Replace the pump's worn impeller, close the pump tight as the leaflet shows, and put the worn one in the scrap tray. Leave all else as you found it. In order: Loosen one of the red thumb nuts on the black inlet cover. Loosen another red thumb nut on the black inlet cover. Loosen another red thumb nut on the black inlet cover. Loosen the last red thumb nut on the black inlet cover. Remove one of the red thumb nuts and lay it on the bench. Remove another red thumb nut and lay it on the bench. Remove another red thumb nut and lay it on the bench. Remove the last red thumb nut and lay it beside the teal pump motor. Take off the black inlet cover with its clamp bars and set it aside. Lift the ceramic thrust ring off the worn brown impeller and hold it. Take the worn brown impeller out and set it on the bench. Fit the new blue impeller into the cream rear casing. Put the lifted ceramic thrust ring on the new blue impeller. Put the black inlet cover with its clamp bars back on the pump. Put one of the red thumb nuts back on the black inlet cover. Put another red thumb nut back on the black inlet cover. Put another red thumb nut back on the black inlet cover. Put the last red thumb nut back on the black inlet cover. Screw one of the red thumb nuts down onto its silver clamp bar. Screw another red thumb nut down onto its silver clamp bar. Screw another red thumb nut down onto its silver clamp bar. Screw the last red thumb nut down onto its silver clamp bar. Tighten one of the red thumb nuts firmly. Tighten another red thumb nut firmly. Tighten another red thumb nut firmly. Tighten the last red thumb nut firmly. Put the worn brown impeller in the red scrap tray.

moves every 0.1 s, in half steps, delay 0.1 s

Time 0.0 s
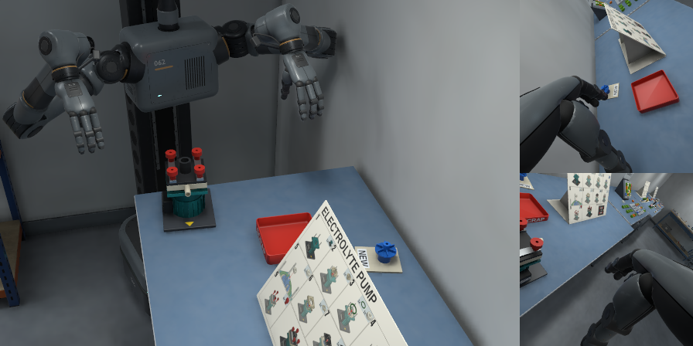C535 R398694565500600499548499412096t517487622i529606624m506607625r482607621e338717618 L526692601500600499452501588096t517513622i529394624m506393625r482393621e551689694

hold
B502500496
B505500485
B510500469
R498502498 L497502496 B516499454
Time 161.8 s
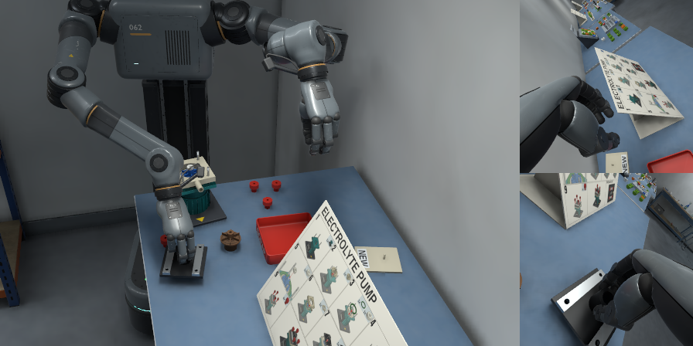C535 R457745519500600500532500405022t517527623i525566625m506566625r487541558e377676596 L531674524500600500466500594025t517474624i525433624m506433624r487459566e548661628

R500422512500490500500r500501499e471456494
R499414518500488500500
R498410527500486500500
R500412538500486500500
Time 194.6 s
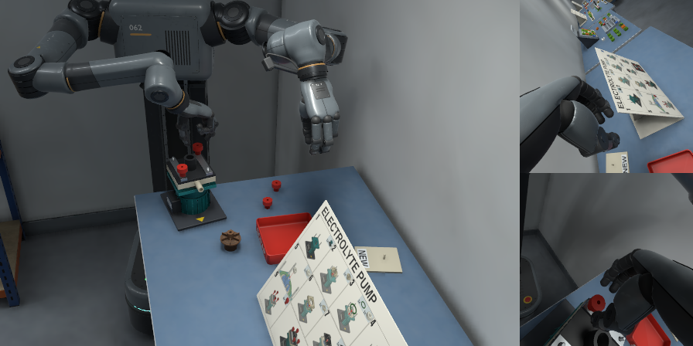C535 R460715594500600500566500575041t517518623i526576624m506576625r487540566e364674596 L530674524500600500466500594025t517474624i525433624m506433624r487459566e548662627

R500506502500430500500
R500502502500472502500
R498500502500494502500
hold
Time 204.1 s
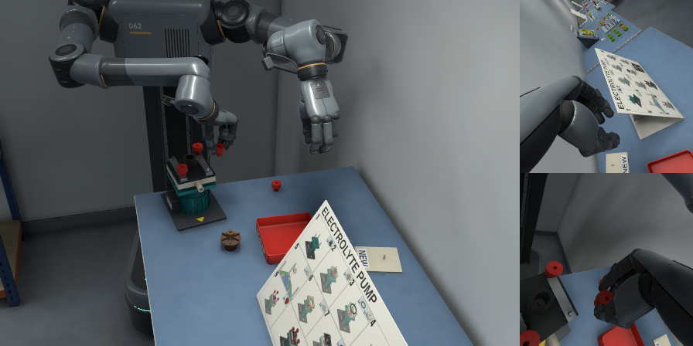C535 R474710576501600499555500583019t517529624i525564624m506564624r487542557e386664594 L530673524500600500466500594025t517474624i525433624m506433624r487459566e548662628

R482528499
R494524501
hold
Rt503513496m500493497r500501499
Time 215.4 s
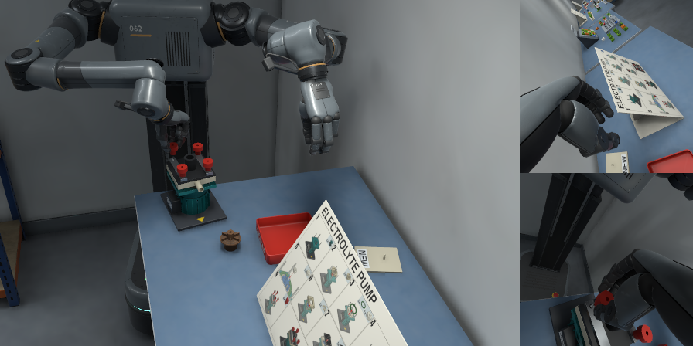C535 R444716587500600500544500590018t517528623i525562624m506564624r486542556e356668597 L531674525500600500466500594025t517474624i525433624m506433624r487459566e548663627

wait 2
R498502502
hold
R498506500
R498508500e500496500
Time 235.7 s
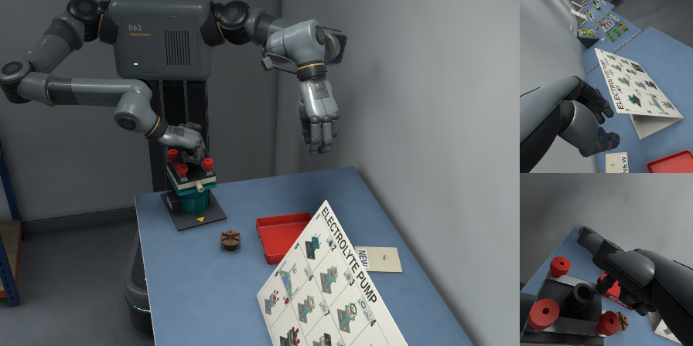C535 R460721573519598506598481507000t597573564i525560624m506540564r487537559e347680603 L530673524500600500466500594025t517474624i525433624m506433624r487459566e548662627

R529502520
R533502505
R533500491
R527500478
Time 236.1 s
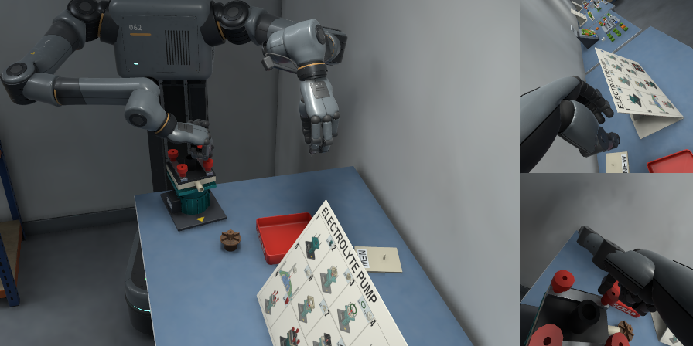C535 R466721577518598507598481507000t597573564i525560624m506540564r487537559e350681602 L530673525500600500466500594025t517474624i525433624m506433624r487459566e548662627

R518500471
R505500465
R493500465
R480500473
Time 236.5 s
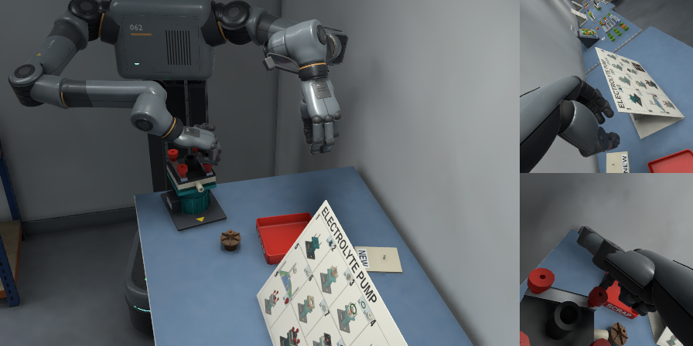C535 R469721571518598507598481507000t597573564i525566625m506540564r487537559e355681600 L531674525500600500466500594025t517474624i525433624m506433624r487459566e548662627

R471500482e482494505
R467500497e475494508 L496498501
R469500509e471498510 L498498502
R475502522e473500510
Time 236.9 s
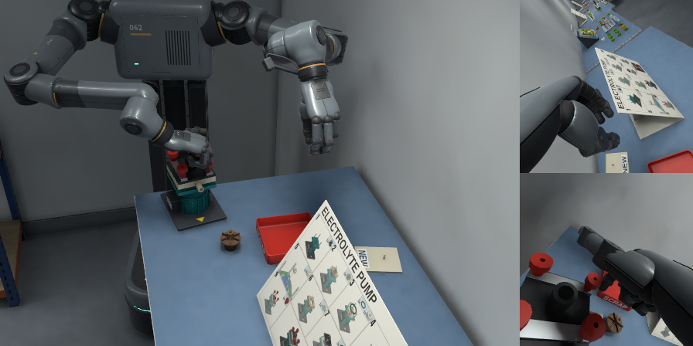C535 R463721568519598506598481507000t597573564i525566625m506540564r487537559e352680601 L531674524500600500466500594025t517474624i525433624m506433624r487459566e548662627

R485500535
R496500539
R508500537
R520502529
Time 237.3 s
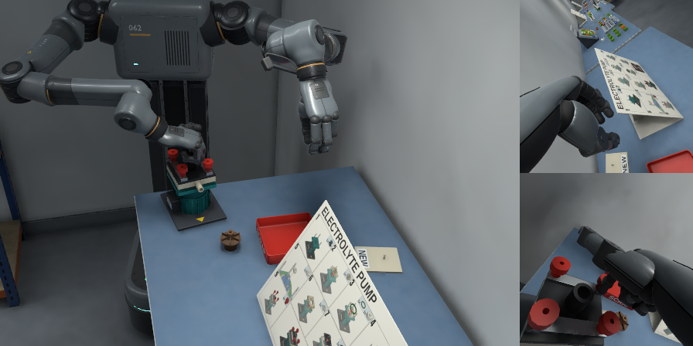C535 R460721574519598506598481507000t597573564i525560624m506540564r487537559e347680603 L530673525500600500466500594025t517474624i525433624m506433624r487459566e548662627

R531502522 L504502499
R535500507
R533500491
R525500478 L500502498
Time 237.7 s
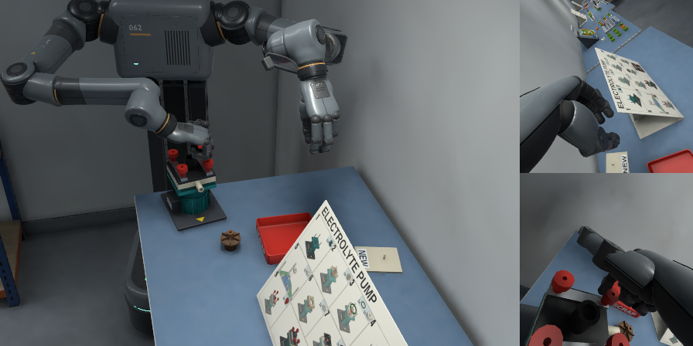C535 R466721577518598507598481507000t597573564i525560624m506540564r487537559e350680602 L530673525500600500466500594025t517474624i525433624m506433624r487459566e548662627

R518502471
R505502465 L498500498
R493500467
R480500473
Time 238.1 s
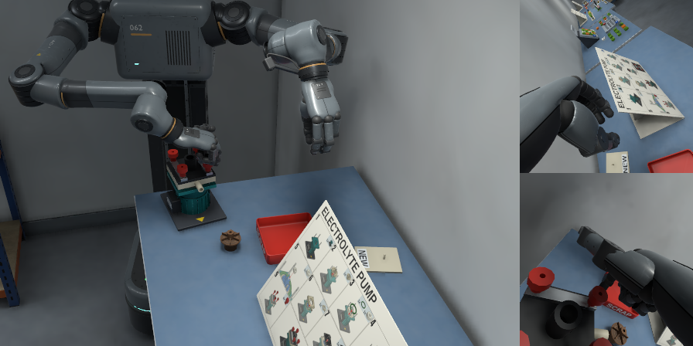C535 R469722570518598507598481507000t597573564i525566625m506540564r487537559e355681600 L531674525500600500466500594025t517474624i525433624m506433624r487459566e548663627

R471498482
R467498497
R469500511
R475502524e471494510
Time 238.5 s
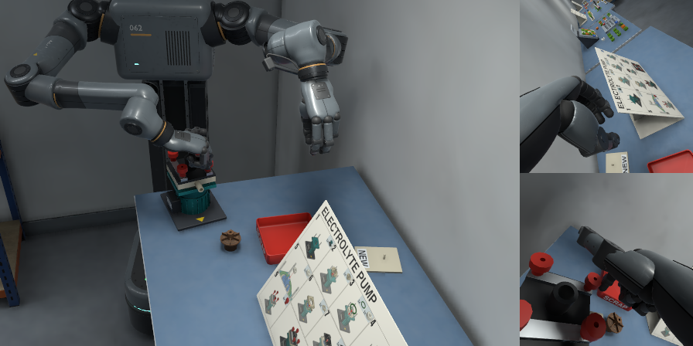C535 R462721568519598506598481507000t597573564i525565625m506540564r487537559e351681602 L531674524500600500466500594025t517474624i525433624m506433624r487459566e548662627

R485500535
R496500539
R508502537
R520502529
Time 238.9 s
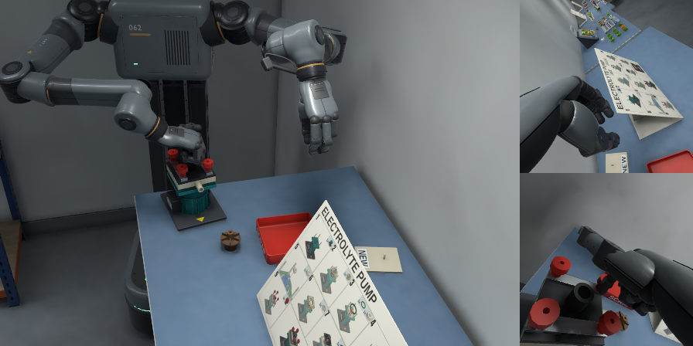C535 R460721573519598506598481507000t597573564i525560624m506540564r487537559e347680603 L530673524500600500466500594025t517474624i525433624m506433624r487459566e548662627

R531502522 L504502499
R535502507
R535502493
R527500480
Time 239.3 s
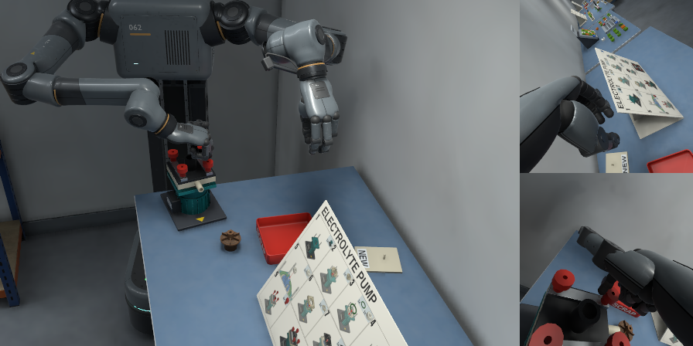C535 R466722577518598507598481507000t597573564i525560624m506540564r487537559e350681602 L530673525500600500466500594025t517474624i525433624m506433624r487459566e548662627

R518500469 L500500498
R505500465
R493500467
R481500468
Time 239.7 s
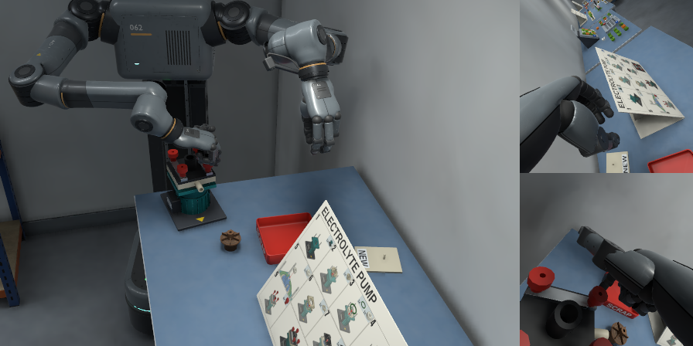C535 R469722571518598507598481507000t597573564i525566625m506540564r487537559e355681600 L531674525500600500466500594025t517474624i525433624m506433624r487459566e548662628

R474498472 L496498501
R482498485
L500500502
hold
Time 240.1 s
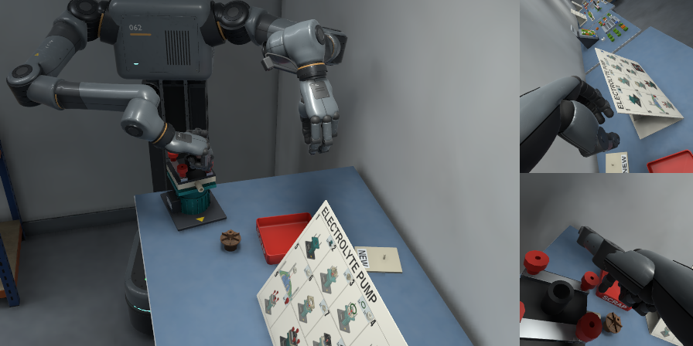C535 R465722566519598506598481507000t597573564i525563625m506540564r487537559e354681601 L530673524500600500466500594025t517474624i525433624m506433624r487459566e548662627

hold
hold
hold
R487500510
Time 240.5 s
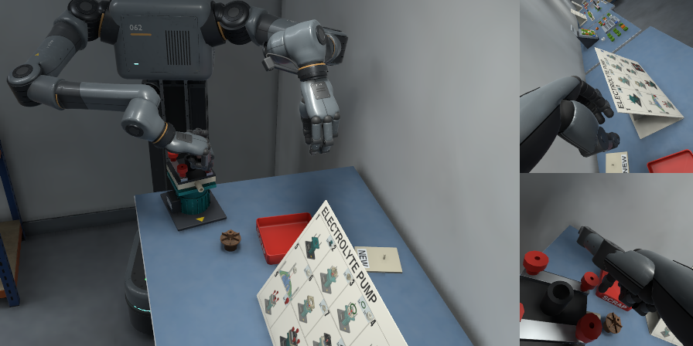C535 R465722566518598506598481507000t597573564i525563625m506540564r487537559e354681601 L531674525500600500466500594025t517474624i525433624m506433624r487459566e548662627

R475500520
R475500526e467494511
R485500535
R495500537
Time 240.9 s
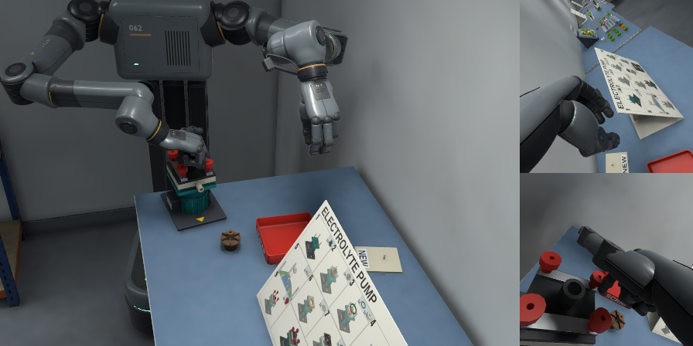C535 R460722570519598506598481507000t597573564i525561624m506540564r487537559e349680602 L530674524500600500466500594025t517474624i525433624m506433624r487459566e548662627

R507500535
R520502529
R529502520
R533502507
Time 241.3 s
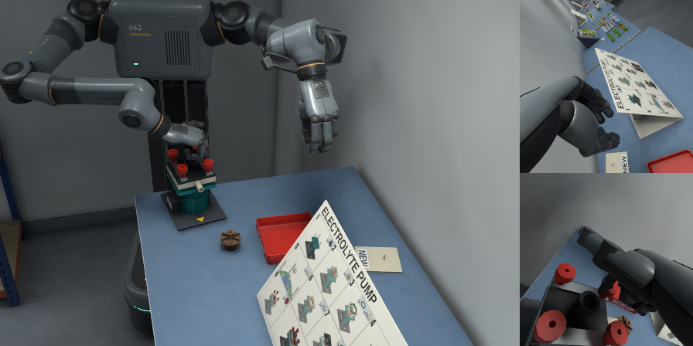C535 R462721576519598506598481507000t597573564i525559623m506540564r487537559e347680603 L530673525500600500466500594025t517474624i525433624m506433624r487459566e548663627

R535502491
R529502478
R518500469
R503500465
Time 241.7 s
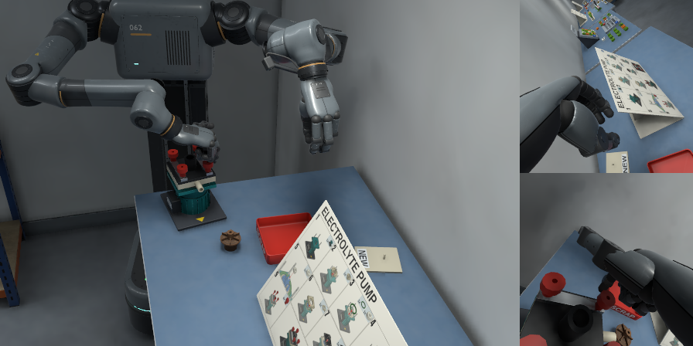C535 R469722575518598507598481508000t597573564i525564625m506540564r487537559e353681601 L531673525500600500466500594025t517474624i525433624m506433624r487459566e548663627

R491500467
R482500474
R473500482 L496498501
R467500495
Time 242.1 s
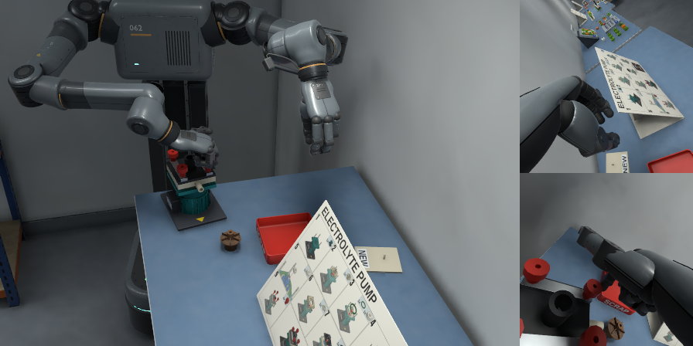C535 R467722568518598506598481507000t597573564i525566625m506540564r487537559e355681600 L531674525500600500466500594025t517474624i525433624m506433624r487459566e548663628

R467500509 L500498500
R475500522e471494510
R485500535e475494510
R496500539e485498506
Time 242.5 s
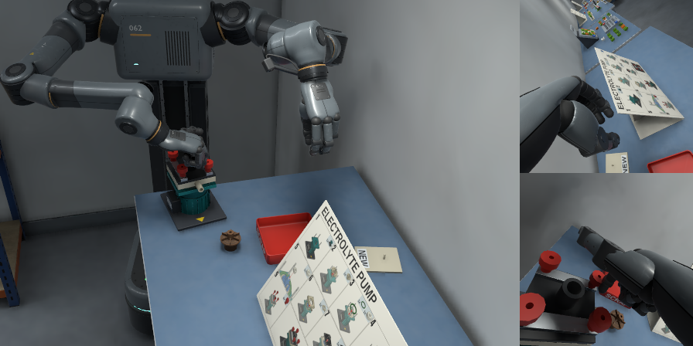C535 R460722570519598506598481506000t597573564i525561624m506540564r487537559e348680603 L530674524500600500466500594025t517474624i525433624m506433624r487459566e548662627

R508502537e494500503
R520502529 L502502502
R531502522 L504502501
R536502509
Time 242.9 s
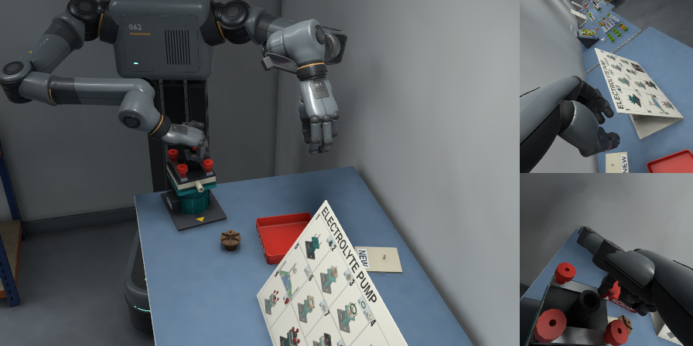C535 R462722576518598506598481507000t597573564i525558623m506540564r487537559e347680603 L530674525500600500466500594025t517474624i525433624m506433624r487459566e548662627

R535502493
R527500480 L500502498
R517500467 L499502496
R505500463
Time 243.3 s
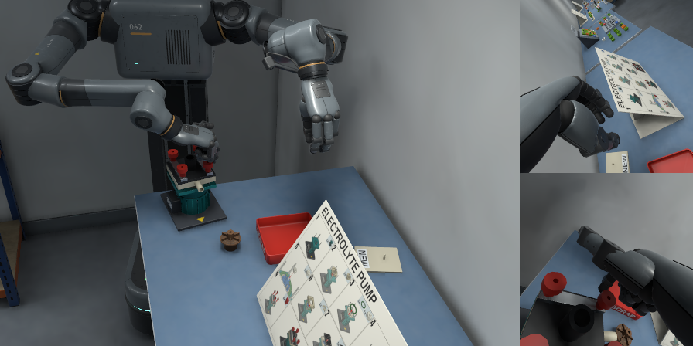C535 R469722574518598507598481508000t597573564i525565625m506540564r487537559e354681601 L531674525500600500466500594025t517474624i525433624m506433624r487459566e548662628

R493500465
R481498470
R476496473 L496498501
R482498485
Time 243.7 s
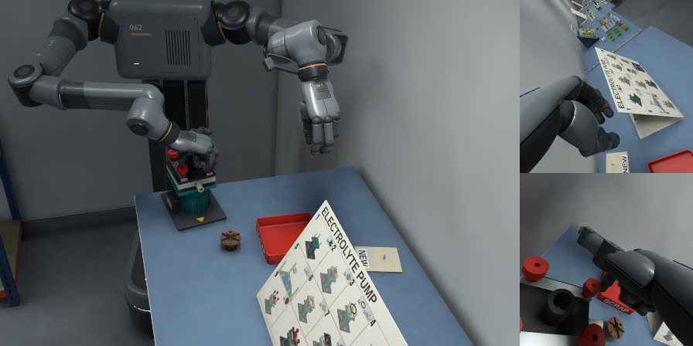C535 R466722567518598506598481507000t597573564i525564625m506540564r487537559e354681600 L531674524500600500466500594025t517474624i525433624m506433624r487459566e548662627

R495500495 L500500502
L502500502
hold
hold
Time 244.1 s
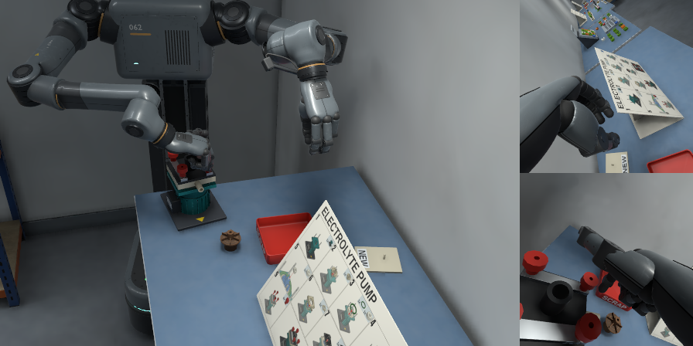C535 R465722566518598506598481507000t597573564i525563625m506540564r487537559e354681601 L530674525500600500466500594025t517474624i525433624m506433624r487459566e548662627

hold
R498480502
R496462499
R476458489
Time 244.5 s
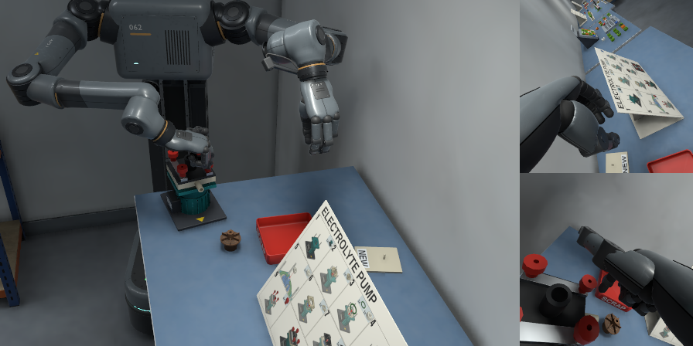C535 R465719566519598506598481507000t597573564i525563625m506540564r487537559e354680600 L530674524500600500466500594025t517474624i525433624m506433624r487459566e548662627

R454464478e471482506
R437482471e463486511
R433502469
R450524477
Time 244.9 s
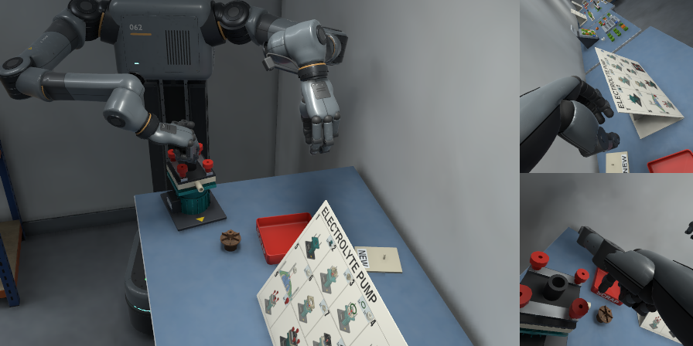C535 R454713561519598506598481507000t597573564i525563625m506540564r487537559e349677602 L531674525500600500466500594025t517474624i525433624m506433624r487459566e548662627

R474540488
R491538495
R498528500
R500514500
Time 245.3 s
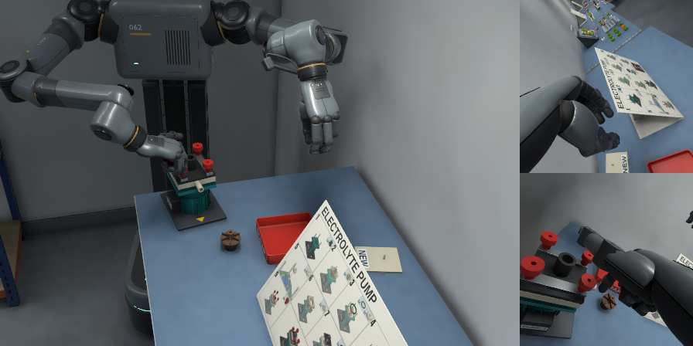C535 R449721559518598506598481507000t597573564i525563625m506540564r487537559e345680604 L531674525500600500466500594025t517474624i525433624m506433624r487459566e548662627

hold
hold
hold
R486498512
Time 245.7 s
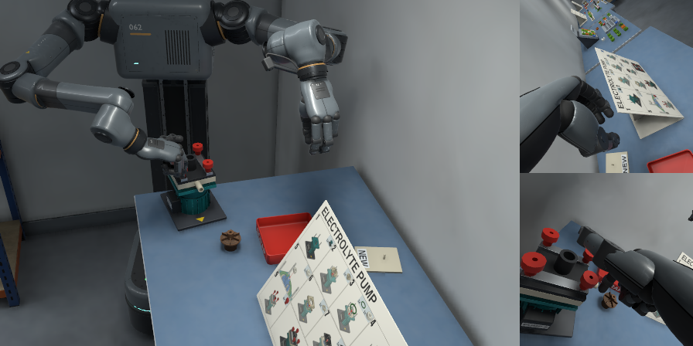C535 R449722559518598506598481507000t597573564i525563625m506540564r487537559e346681604 L530674525500600500466500594025t517474624i525433624m506433624r487459566e548662627

R473498524
R474498528
R485500535
R497502537
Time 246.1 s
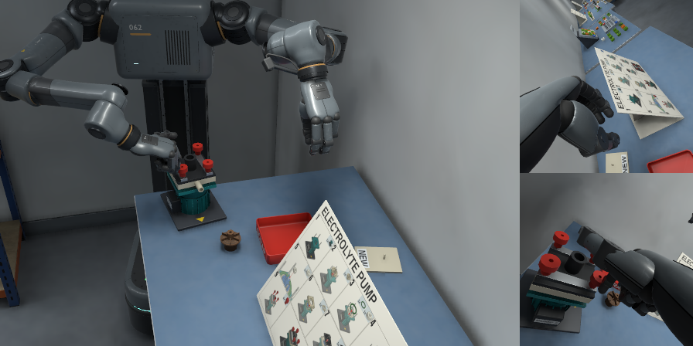C535 R444721564519598506598481507000t597573564i525560624m506540564r487537559e339680608 L530674524500600500466500594025t517474624i525433624m506433624r487459566e548662627

R509500535e489496506
R520500529e500494498
R529502520
R533502505
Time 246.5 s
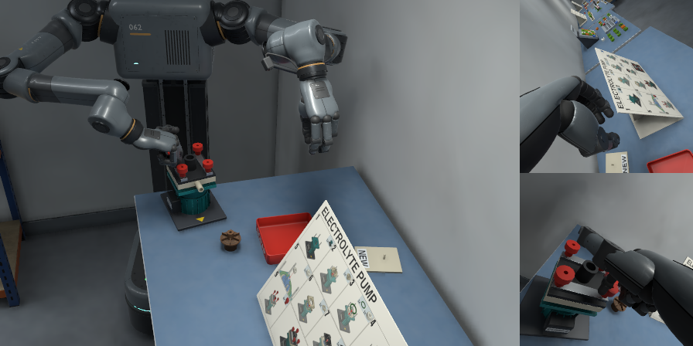C535 R446721570518598506598481507000t597573564i525559623m506540564r487537559e338680609 L530673525500600500466500594025t517474624i525433624m506433624r487459566e548662627

R533502491
R529500480
R519500467
R505500463
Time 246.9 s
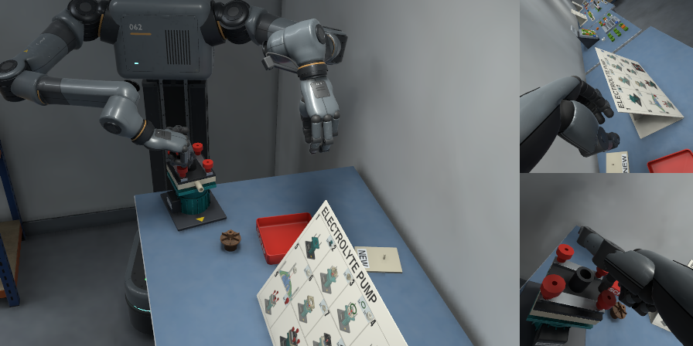C535 R452721568518598507598481508000t597573564i525564625m506540564r487537559e343680606 L531673525500600500466500594025t517474624i525433624m506433624r487459566e548662628

R493500465
R482500472
R471500482 L496498501
R467500495
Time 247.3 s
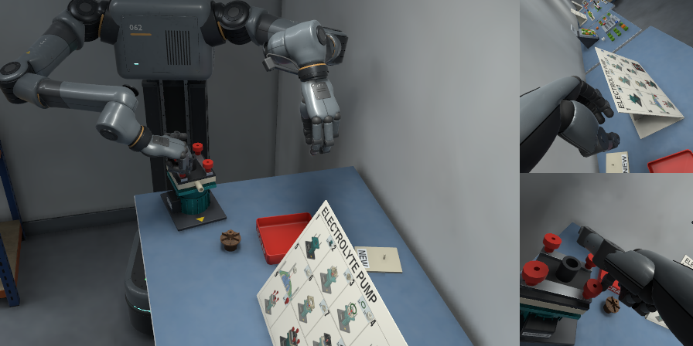C535 R451722561518598506598481507000t597573564i525566625m506540564r487537559e346681604 L531674524500600500466500594025t517474624i525433624m506433624r487459566e548662628

R469500509
R475500522 L500498502
R485500535
R498500539e483494509
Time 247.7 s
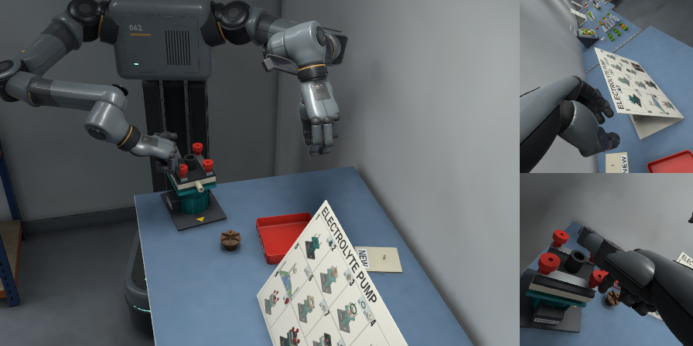C535 R444721563518598506598481506000t597573564i525561624m506540564r487537559e340681607 L530674524500600500466500594025t517474624i525433624m506433624r487459566e548662627

R509500537
R520500529
R531502520 L504502499
R535502507
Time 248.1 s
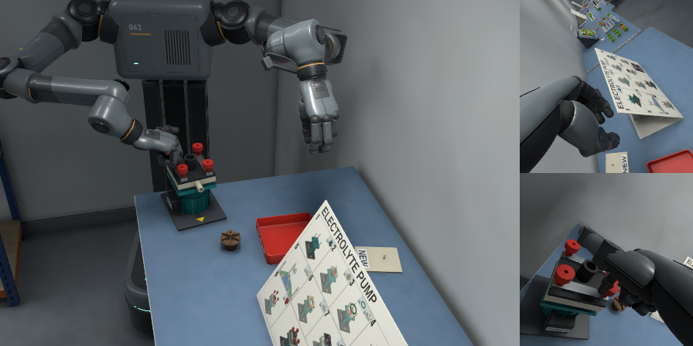C535 R446721569518598506598481507000t597573564i525558623m506540564r487537559e338680609 L530673525500600500466500594025t517474624i525433624m506433624r487459566e548662627

R535500493
R529500480
R517500467 L500502498
R505500463
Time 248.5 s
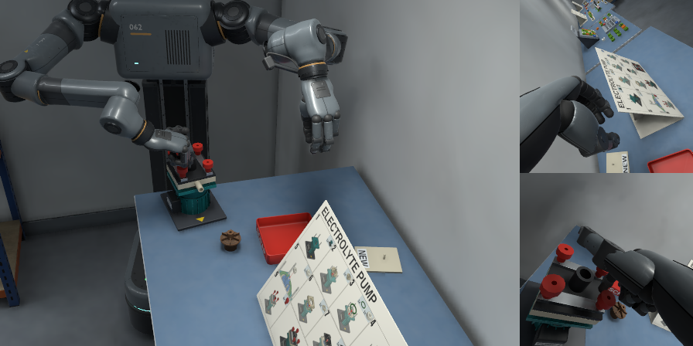C535 R452722568518598507598481508000t597573564i525564625m506540564r487537559e343681606 L531673525500600500466500594025t517474624i525433624m506433624r487459566e548662628

R493500467
R482500474
R473500484 L496498501
R467500495
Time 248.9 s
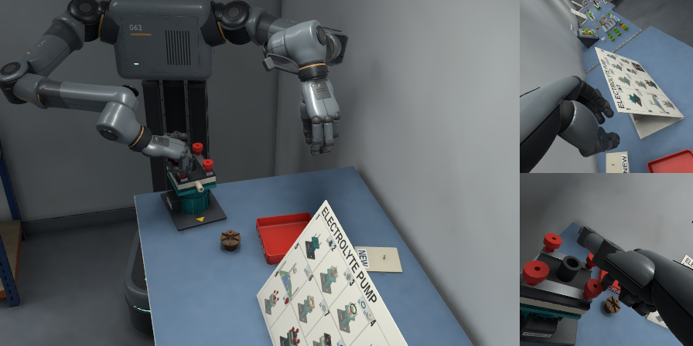C535 R451722562518598507598481507000t597573564i525567626m506540564r487537559e346681604 L531674525500600500466500594025t517474624i525433624m506433624r487459566e548662628

R467500507
R473500522
R483500535e474494514 L499498504
R498500541e483494509 L501496506
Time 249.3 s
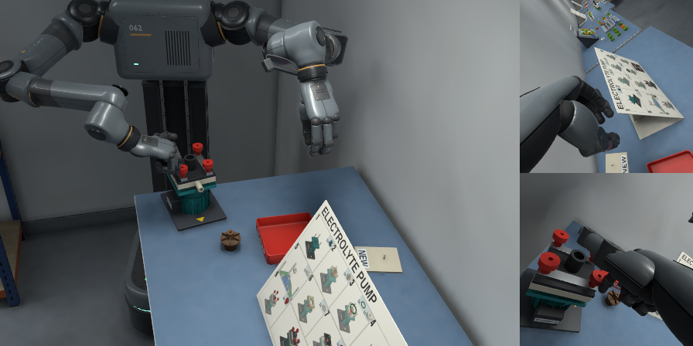C535 R444722563519598506598481506000t597573564i525561624m506540564r487537559e339680608 L530674524500600500466500594025t517474624i525433624m506433624r487459566e548662627

R510500539e491498505
R522500529
R531500520 L504502499
R535500505
